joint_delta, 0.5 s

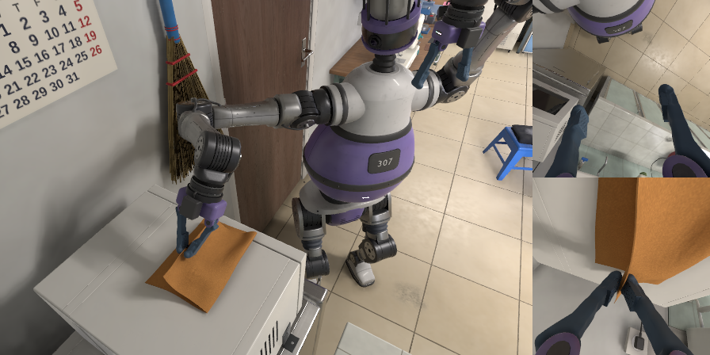R joints -30 101 50 91 -110 93 -135, 465 -645 1189, 32 -45 -83, 69 71 -13, 2. L joints 158 2 -106 70 -23 104 -113, 307 -28 1382, 0 0 -100, 0 100 0, 100. Torso joints 254. Camera 877 -572 1738, -71 16 -69, 25 97 -3

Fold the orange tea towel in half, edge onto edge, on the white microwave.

R556355532518518453470498
